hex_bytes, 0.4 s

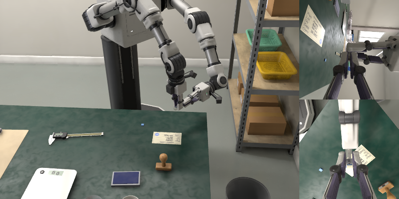R 91 830 1131, 6 100 6, 62 0 -78, 12. L 125 835 1154, -78 9 -62, -7 -100 -6, 3. Camera 957, -2 57 82, 100 4 0

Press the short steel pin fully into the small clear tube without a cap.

800800800800800800EB17F7802847800800800FFF
